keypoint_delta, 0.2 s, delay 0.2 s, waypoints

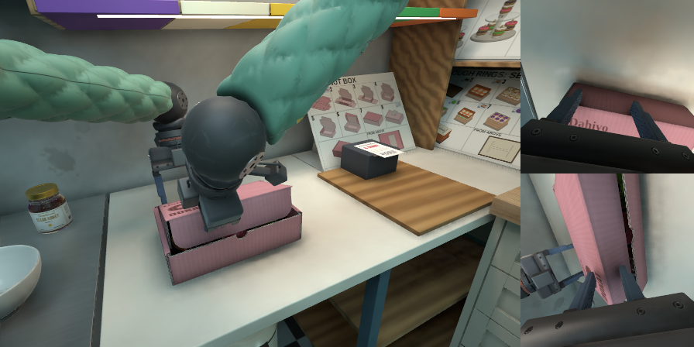R -102 242 395, -29 77 57, 34 64 -69, 41. L -181 292 542, 10 97 -21, 90 0 44, 82. Base. Camera 354, -2 40 91, 100 4 0

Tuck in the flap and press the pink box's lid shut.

R505516492494482512494494512 L500500500501499499501499499 B500500500
